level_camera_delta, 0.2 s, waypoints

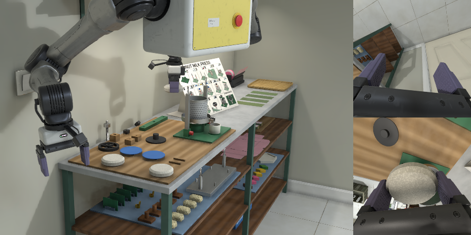R -7 436 1984, 0 100 0, -6 0 100, 86. L -276 439 1076, 7 100 6, -86 9 -50, 94. Base. Camera 668, 0 28 96, 100 -2 0

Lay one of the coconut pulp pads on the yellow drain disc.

R538497537500500500490 L500500500 B500500500
